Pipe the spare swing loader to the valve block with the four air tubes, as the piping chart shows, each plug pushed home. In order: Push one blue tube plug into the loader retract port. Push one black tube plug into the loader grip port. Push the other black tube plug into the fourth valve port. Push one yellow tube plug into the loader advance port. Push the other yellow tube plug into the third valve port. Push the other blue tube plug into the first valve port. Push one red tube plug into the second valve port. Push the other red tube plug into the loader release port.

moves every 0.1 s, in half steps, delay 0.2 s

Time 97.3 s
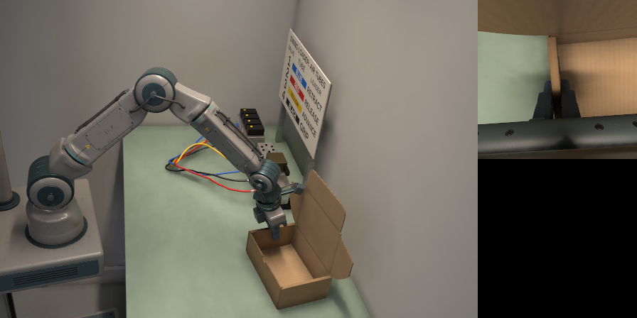C534 R554756527525596510536500407009e467651534

hold
R499474502
R497448503
R480428517
R459430532
R439450551
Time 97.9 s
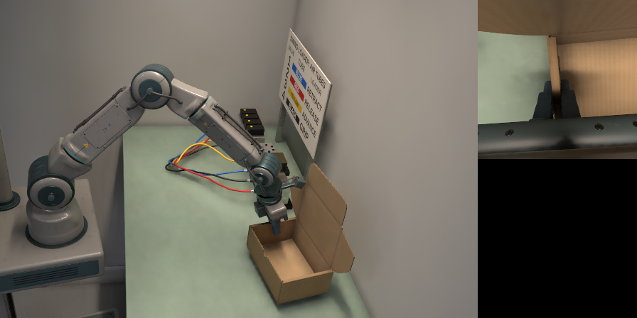C534 R553747528525596510536500407009e462647535

R424474559
R418492566
R418496567499498502500
R418498567
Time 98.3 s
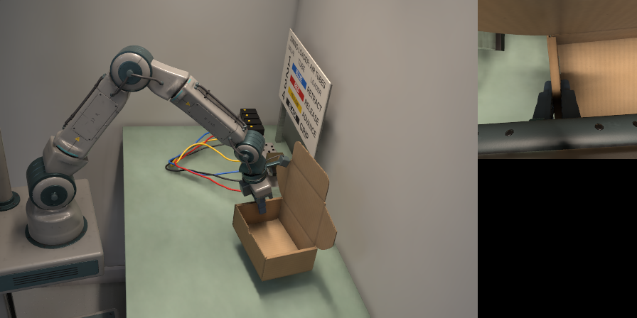C534 R538740540526596509536500407009e448638538

R416498565
R416498565
R416498565500498500500
R418498567
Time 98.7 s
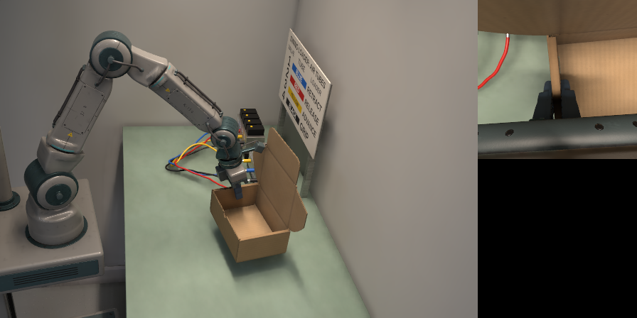C534 R521740553525596509537500407009e436632541

R418500566
R418504566e448488508
R421514564
R437542552
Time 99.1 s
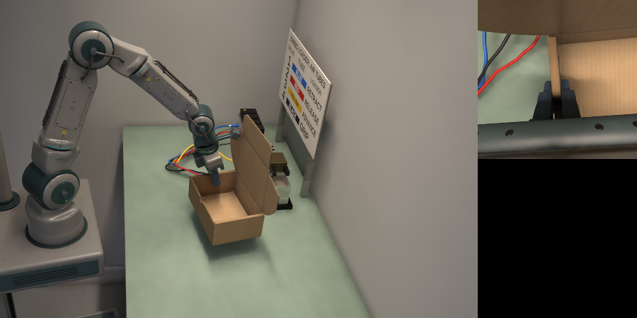C534 R504740567525596510538500407009e424629541

R457568533
R478570517
R492550506
R498530499
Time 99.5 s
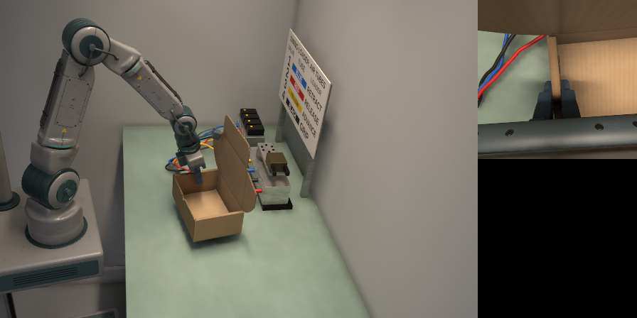C534 R494752575525596509538500407009e424631547

R502518499
hold
R500502500
hold
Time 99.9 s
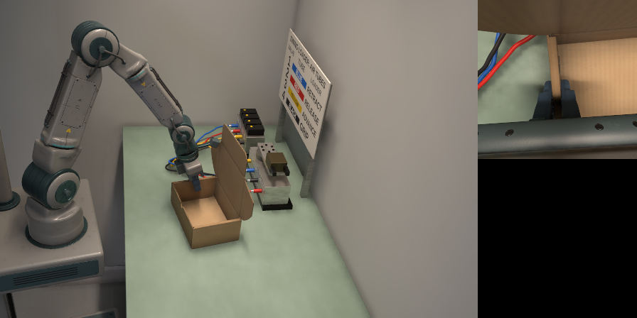C534 R494756575525596510538500407009e427632549

hold
R500502500500500500519
hold
hold
hold
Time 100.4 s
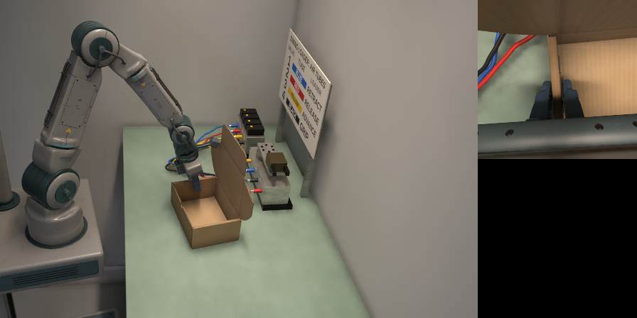C534 R494756575525596510538500407028e427632549

R501488498
R501468498
R500448500
R499436502
R496426499
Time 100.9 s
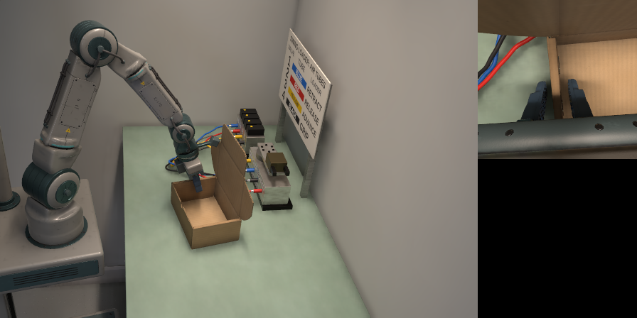C534 R494752575525596510538500407028e424630546

R487414494
R479406492
R476404491
R481426492
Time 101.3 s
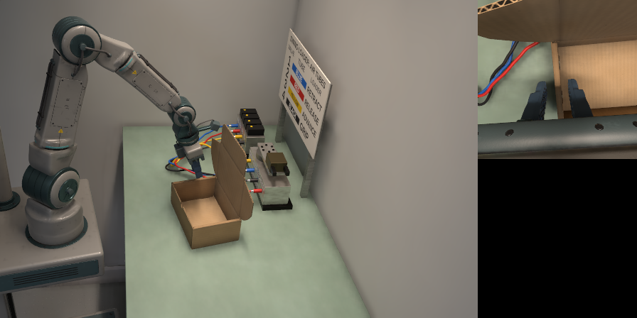C534 R493736574525596510538500407028e414626535

R493460496
hold
hold
hold
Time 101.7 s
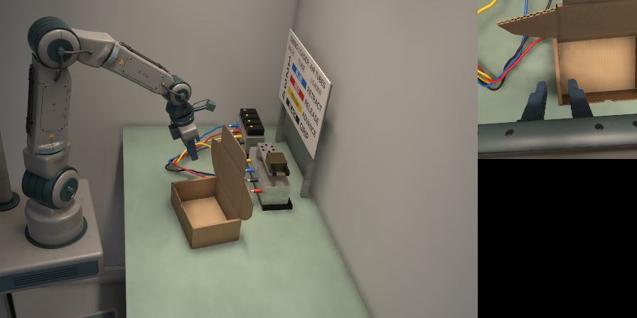C534 R490723573525596510538500407028e410624527

hold
hold
hold
hold
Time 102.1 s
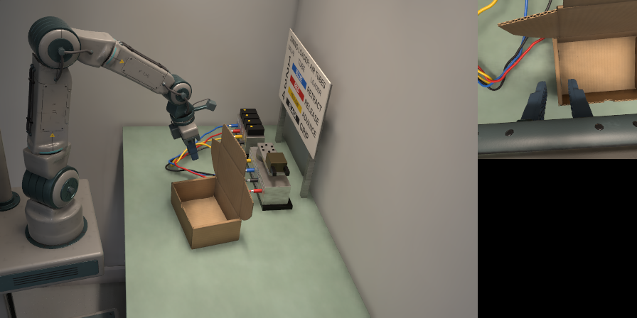C534 R490724573525596510538500407028e410624527

hold
hold
hold
hold
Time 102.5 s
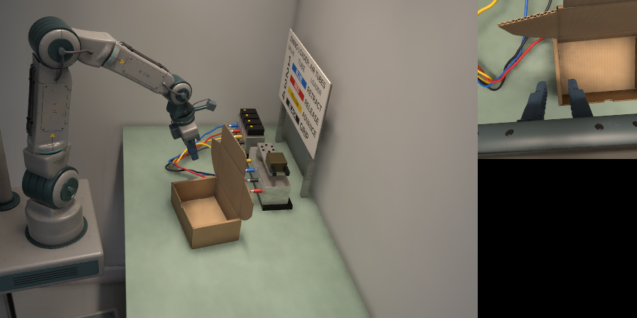C534 R490724573525596510538500407028e410624527

done
